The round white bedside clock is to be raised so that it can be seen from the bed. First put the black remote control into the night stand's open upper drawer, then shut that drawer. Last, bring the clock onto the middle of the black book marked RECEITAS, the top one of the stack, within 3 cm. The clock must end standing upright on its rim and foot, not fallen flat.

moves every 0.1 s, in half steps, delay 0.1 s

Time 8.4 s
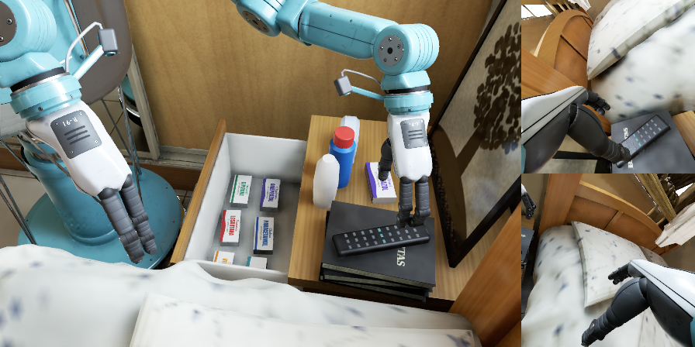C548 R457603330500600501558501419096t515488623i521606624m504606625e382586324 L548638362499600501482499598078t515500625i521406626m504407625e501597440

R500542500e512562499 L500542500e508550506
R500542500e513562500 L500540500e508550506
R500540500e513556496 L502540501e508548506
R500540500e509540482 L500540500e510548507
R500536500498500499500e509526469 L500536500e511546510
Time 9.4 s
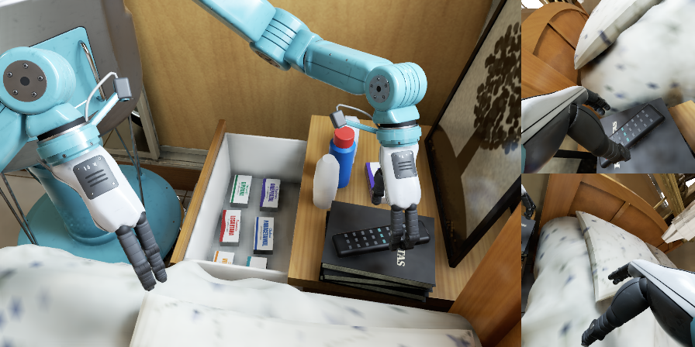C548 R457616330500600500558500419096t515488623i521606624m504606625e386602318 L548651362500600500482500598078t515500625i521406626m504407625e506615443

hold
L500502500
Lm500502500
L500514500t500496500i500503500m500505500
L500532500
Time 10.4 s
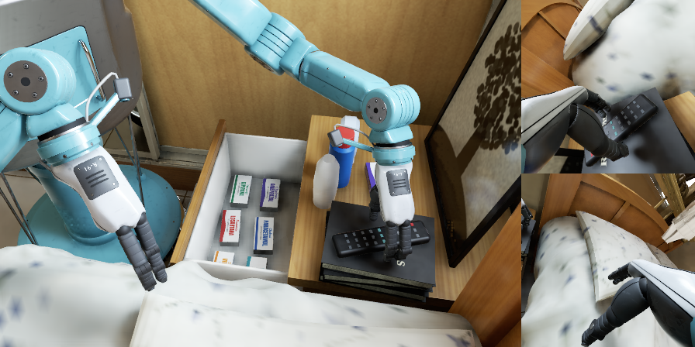C548 R457617330500600500558500419096t515488623i521606624m504606625e386602318 L548664363500600500482500598065t515494625i521412626m504416625e503618443

L500510500t500497500i500503500m500505500
L500502500t500496500i500503500m500505500
Li500504500m500505500
Lt500496500m500505500
Lt500496500i500504500m500505500
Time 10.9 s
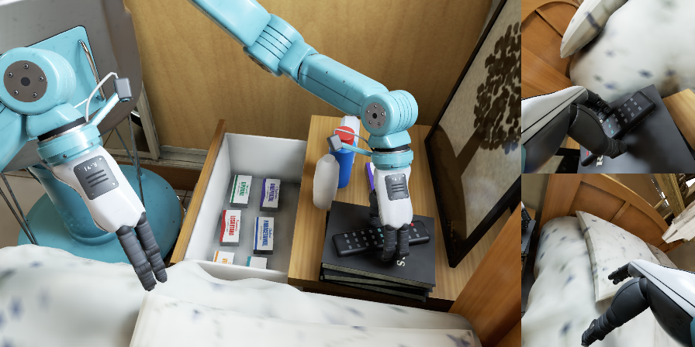C548 R457617330500600500558500419096t515488623i521606624m504606625e386602318 L548665363500600500482500598054t515489625i521417626m504424625e503619443

Lt500496500i500504500m500505500
Lt500496500i500504500m500505500
Lt500496500i500505500m500505500
Lt500501500i500505500m500500499
Li500506500
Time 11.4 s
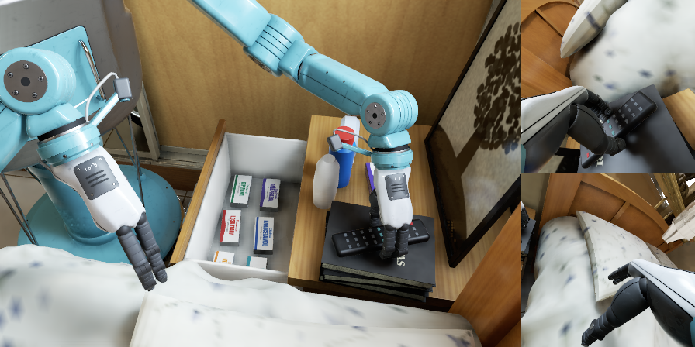C548 R457617330500600500558500419096t515488623i521606624m504606625e386602318 L548665363500600500482500598045t515486625i521424626m504429626e503619443

Li500506500
Li500506499
Li500507500m500499501
Lt500496499i500503499m500500501
Lt501486498i500507498m500503499
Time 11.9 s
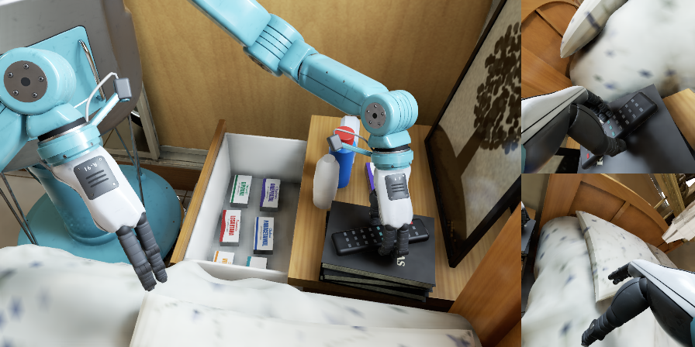C548 R457617330500600500558500419096t515488623i521606624m504606625e386602318 L548665363500600500482500598044t515488625i521431626m504427626e503619443

Lt501476496i500511497m500507498
Lt502475495i499515496m500507498
hold
Lt502476495i499518495m500508498
hold
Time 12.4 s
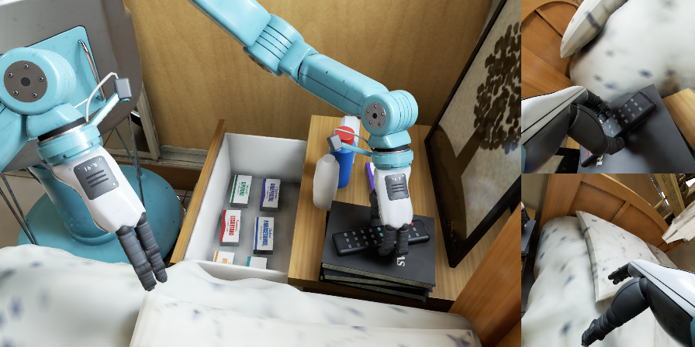C548 R457617330500600500558500419096t515488623i521606624m504606625e386602318 L548665363500600500482500598039t515484624i521430625m504429625e503619443

hold
L496480500500492500500
L488462501500486500500
L474450507501478498500
L455454509500472500500
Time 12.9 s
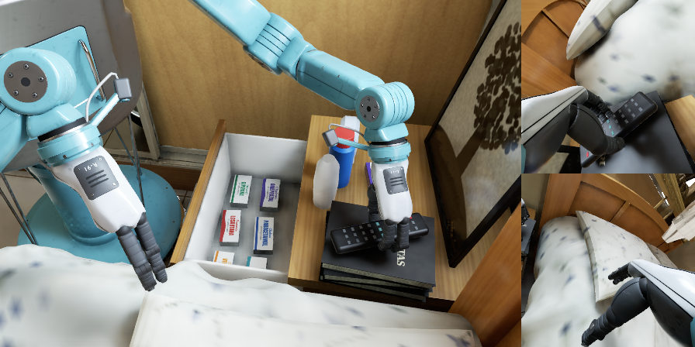C548 R457617330500600500558500419096t515488623i521606624m504606625e386602318 L546658363500600500473500596039t515484624i521430625m504429625e502619446

L428468513500468500500
L409486516500466500500
L398496520500466500500
L394500518499466502500e433544517
L392502519501466503500
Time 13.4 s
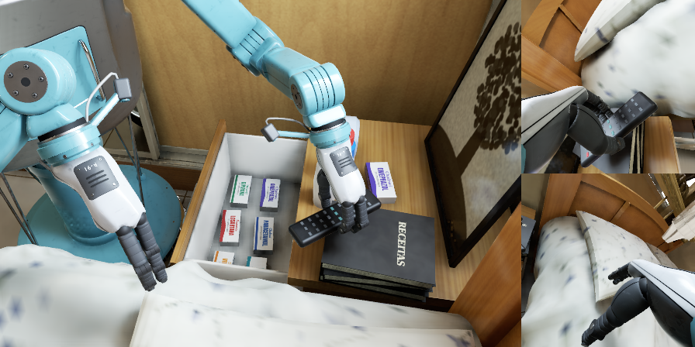C548 R457617330500600500558500419096t515488623i521606624m504606625e386602318 L523654367501600500446501584039t515484624i521430625m504429625e489628454

L395504521502466501500
L401510526502464501500
L410520531500464500500
L428534540500464500500
L447548547502464501500
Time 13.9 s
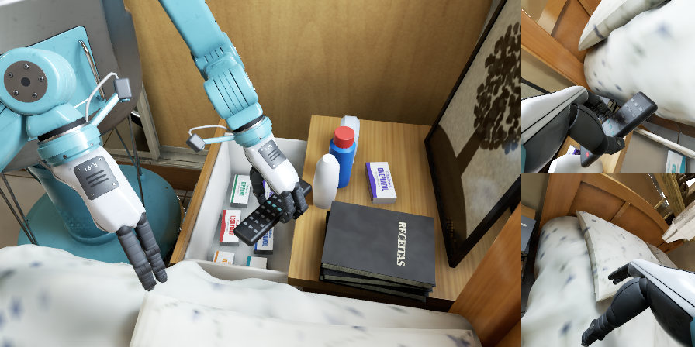C548 R457617330500600500558500419096t515488623i521606624m504606625e386602318 L499658375501600499421501562039t515484624i521430625m504429625e469636458

L465562556502462501500
L480574562502464501500
L490580567500464500500
L497582568500466500500e450486546
L499576563500468500500e459488537
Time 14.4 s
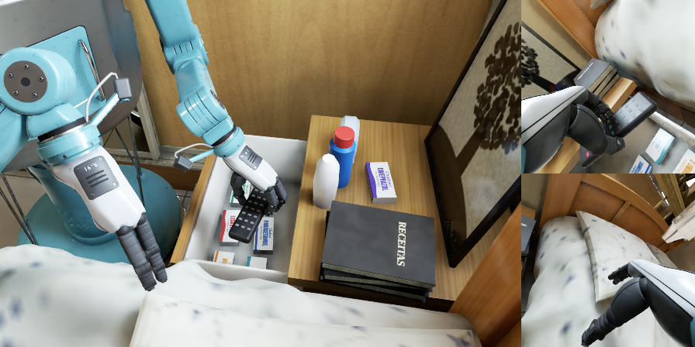C548 R457617330500600500558500419096t515488623i521606624m504606625e386602318 L493677391500600500406500533039t515484624i521430625m504429625e451635471

L500566554500472500500e463490524
L498548539501478498500e470492514
L498530526503486499500e483496507
L500516513e492498503
hold
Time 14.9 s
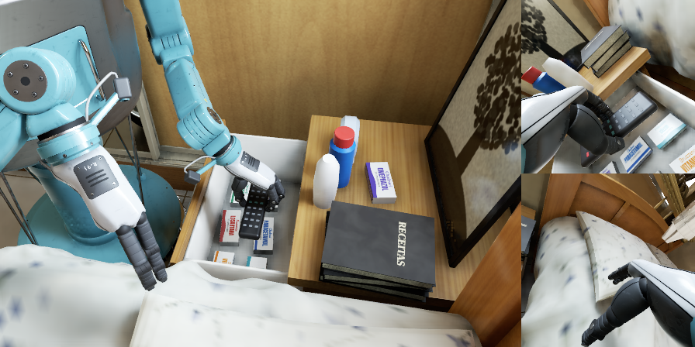C548 R457617330500600500558500419096t515488623i521606624m504606625e386602318 L493688400500600500401500517039t515484624i521430625m504429625e445634474

L499500502500500500500
hold
hold
L501516498
L503536499
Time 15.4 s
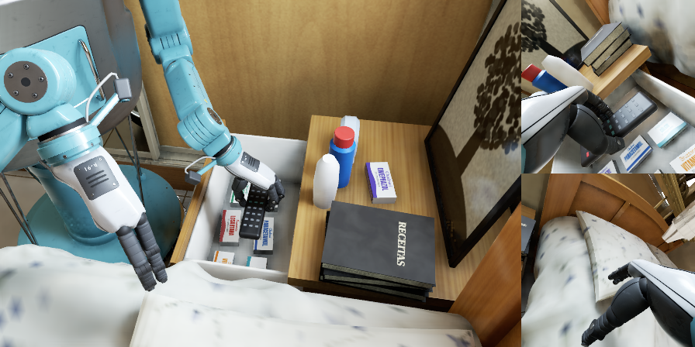C548 R457617330500600500558500419096t515488623i521606624m504606625e386602318 L493690401500600500401500517039t515484624i521430625m504429625e445634474

L503560499e513504493
L507576499e519506489
L514586498e520510479
L522588496e520512470
L538578492
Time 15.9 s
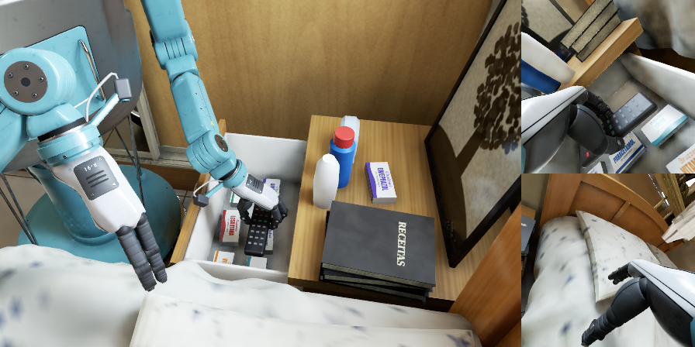C548 R457617330500600500558500419096t515488623i521606624m504606625e386602318 L496710400500600501401500517039t515484624i521430625m504429625e449636469

L552566491
L561556491
L564552490
L556550491
L547548492
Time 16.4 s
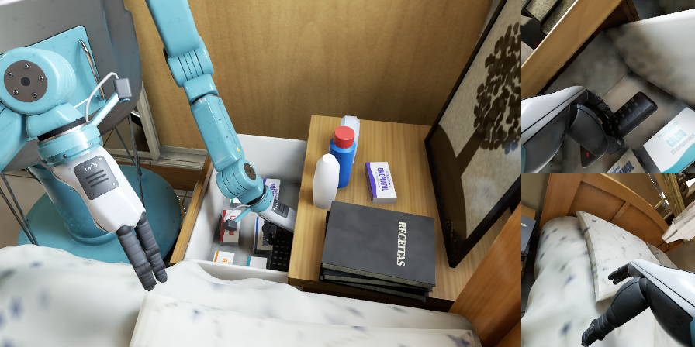C548 R457617330500600500558500419096t515488623i521606624m504606625e386602318 L511725398500600501401500517039t515484624i521430625m504429625e459638457

L530544495
L515540497e524500465
L507534499e521500472
L504526500
L501514498
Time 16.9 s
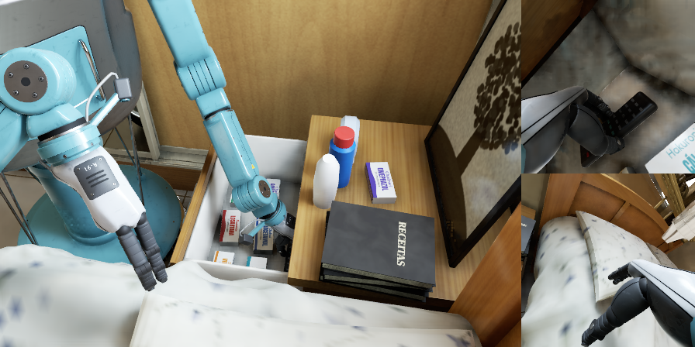C548 R457617330500600500558500419096t515488623i521606624m504606625e386602318 L516735397500600500401500517039t515484624i521430625m504429625e464639448

L498504499
L500500500
hold
hold
Lt502487498i500509498m500504499
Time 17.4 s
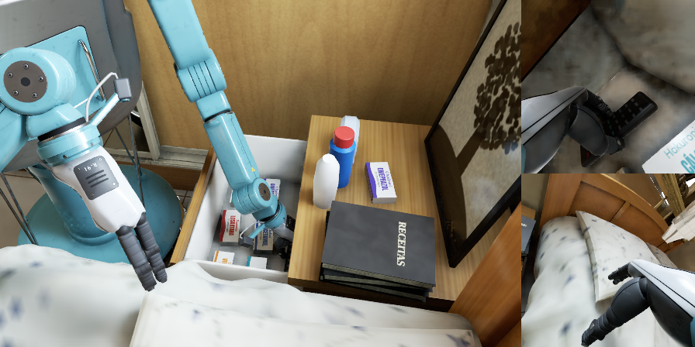C548 R457617330500600500558500419096t515488623i521606624m504606625e386602318 L516736397500600500401500517039t515484624i521430625m504429625e464639448

Lt501500500i500501500m500501500
Lt500501500i500499500m500499500
Lt500501500i500498500m500498500
Lt500501500i500498500m500497500
Lt500502500i500497500m500497500
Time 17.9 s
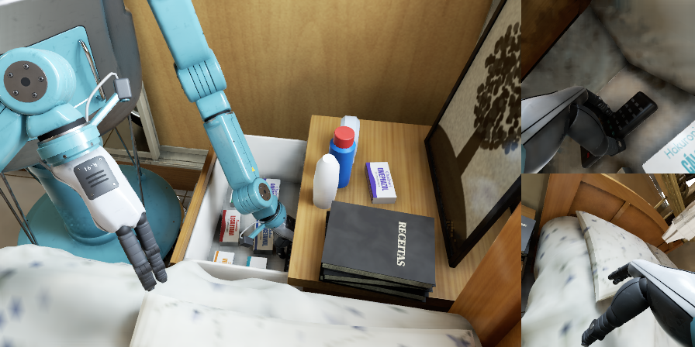C548 R457617330500600500558500419096t515488623i521606624m504606625e386602318 L516736397500600500401500517044t515487624i521428625m504427625e464639448

Lt500507500i500489500m500490500
Lt500511500i500484500m500485500
Lt500508500m500487500
Lt500503500
hold
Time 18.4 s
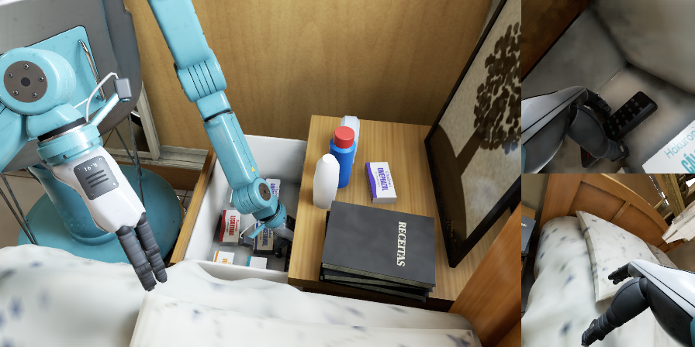C548 R457617330500600500558500419096t515488623i521606624m504606625e386602318 L516736397500600500401500517070t515497624i521412626m504412625e464639448

Li500499500
L498490499
L496470500
L482448504500504500500
L460434509498510499500
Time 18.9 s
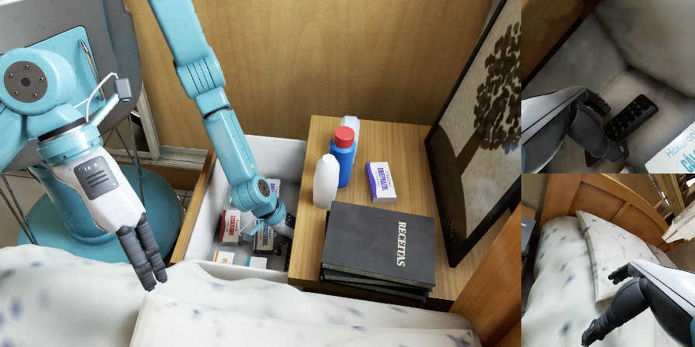C548 R457617330500600500558500419096t515488623i521606624m504606625e386602318 L514730397500600500402500518070t515496624i521411626m504411625e462639454

L438426511498514499500
L424426513498518499500
L418424515498522499500e473476583
L420422515499526497500e483470581
L428422513497532496500
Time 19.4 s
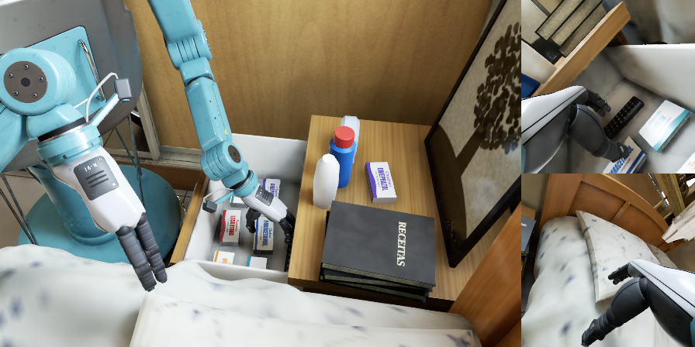C548 R457617330500600500558500419096t515488623i521606624m504606625e386602318 L496710400502600498406502534070t515496624i521411626m504411625e455633475

L438426511496536498500
L445430510496538498500
L451432509497540496500
L453434509497540496500
L451436509496540498500e542454546
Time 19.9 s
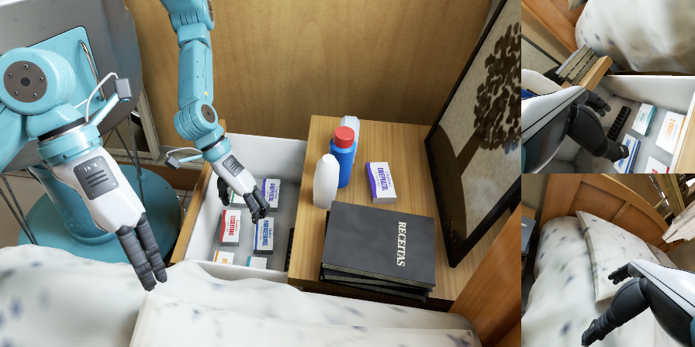C548 R457617330500600500558500419096t515488623i521606624m504606625e386602318 L481692403504600495423506564070t515496624i521411626m504411625e459623491

L445444510496538498500e538454540
L440456512497538496500
L428470513497538496500
L418484515496538498500
L413494516496538498500
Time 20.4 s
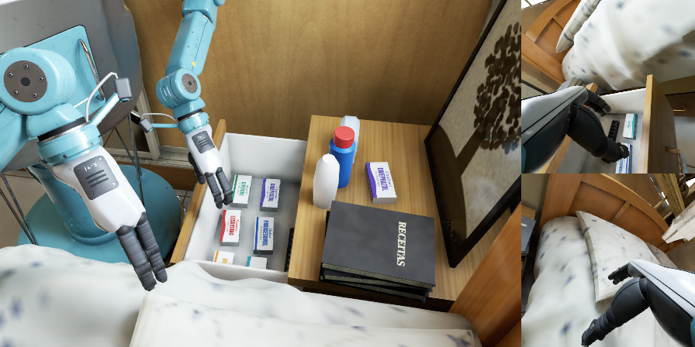C548 R457617330500600500558500419096t515488623i521606624m504606625e386602318 L464681406504599491450510586070t515496624i521411626m504411625e464613500

L410498517496540498500
L413508516497538496500
L420520515497534496500
L438542511496526498500e487510495
L463570506497516501500
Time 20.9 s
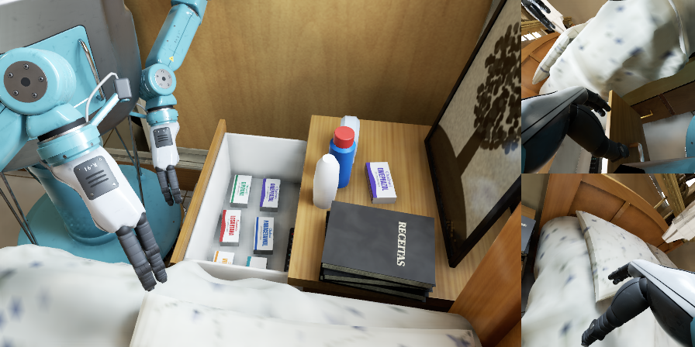C548 R457617330500600500558500418096t515488623i521606624m504606625e386602318 L443685409504599487479514597070t515496624i521411626m504411625e460611502

L488586501499508502500
L504582500500502500500
L521564497
L539538493500498496500
L559518490496496491500
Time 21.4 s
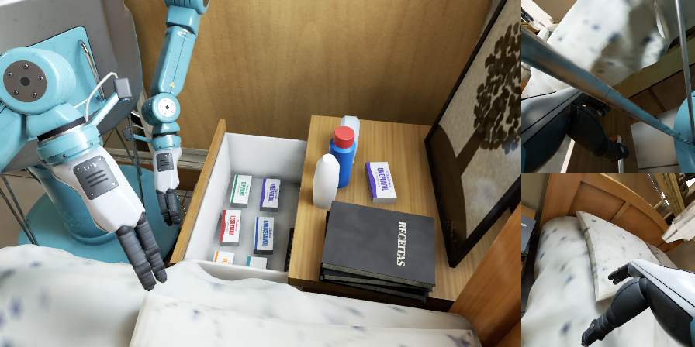C548 R457617330500600500558500419096t515488623i521606624m504606625e386602318 L445703409504599486482515597070t515496624i521411626m504411625e456618497

L576512487495492484500
L592514486493488478500e488512489
L598516485492486476500e477516484
L600516484492486476500m498499500e464522477
L601516482492486476500e453528469
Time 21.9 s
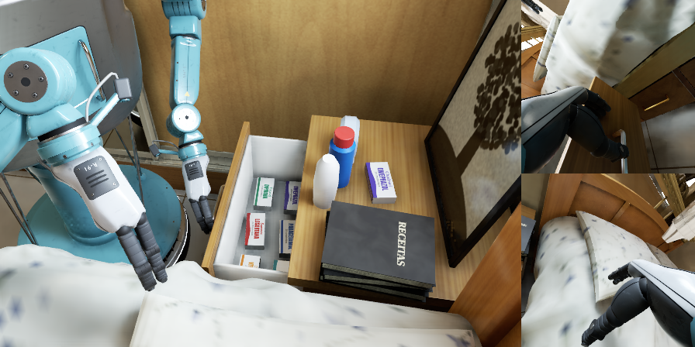C548 R457617330500600500558500419096t515488623i521606624m504606625e386602318 L468706405523595480477525594070t515496624i521411626m505411625e451621494

L600518484492488476500e467530463
L599518486491488478500e511528465
L598516485491486478500m498500500e553524466
L600516484490486475500e566522464
L590514486491488478500e555520458
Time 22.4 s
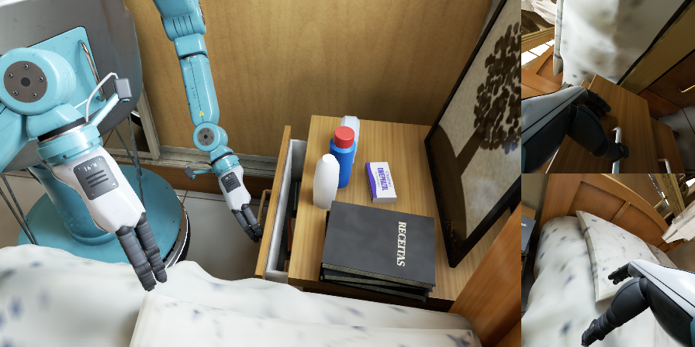C548 R457617330500600500558500419096t515488623i521606624m504606625e386602318 L495710400545586477474538589070t515496624i521411626m504411625e456628485

L576512487494490481500
L555508490496494487500
L534506495498496495500m499500501
L520502497
L513500497
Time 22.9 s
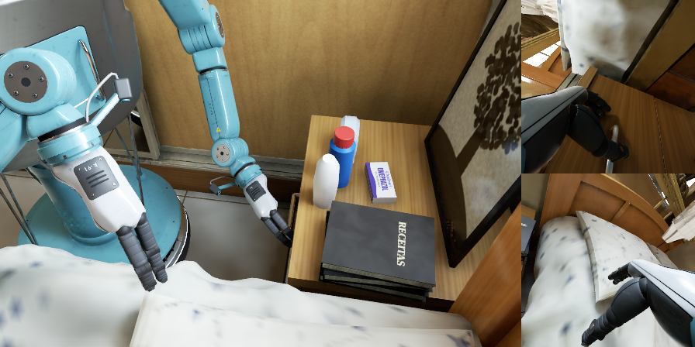C548 R457617330500600500558500419096t515488623i521606624m504606625e386602318 L508712398555580476474543586070t515496624i521411626m503411626e463630478

L510500498m500499500
hold
hold
hold
L495492504500492504500t500504500i500496500m499492501
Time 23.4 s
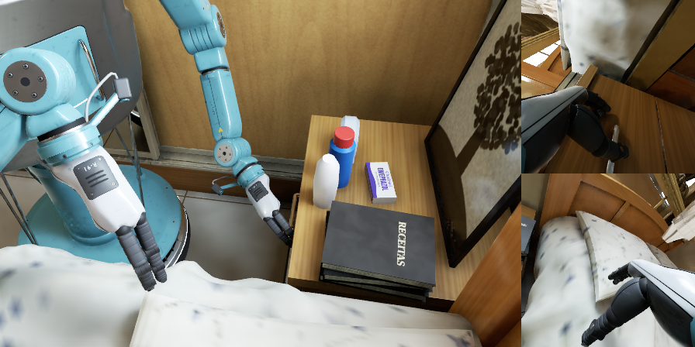C548 R457617330500600500558500419096t515488623i521606624m504606625e386602318 L509712398555580476474543586069t515496624i521411626m504412625e464630478

L485482508500486509500m499491501
L471466512500480513500t500503500m499491500
L461458518498474517500
L460450525497470519500m500501499
L470446527498470521500m500503500e417482518
